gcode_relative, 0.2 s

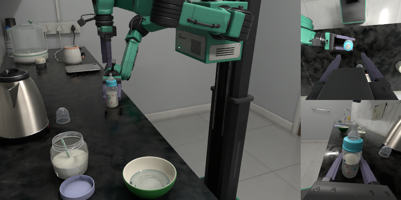R 436 -66 45, 26 94 -24, 96 -26 0, 47. L 445 -72 191, 0 0 -100, -2 100 0, 66. Camera 656 912 441, -34 -86 -38, -93 37 0

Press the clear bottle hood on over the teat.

T1 G91 G1 X0.0 Y0.0 Z0.0 A0.0 B0.0 C0.0 S42.5
T2 G91 G1 X4.1 Y2.8 Z3.9 A-0.2 B-0.4 C7.7 S66.2
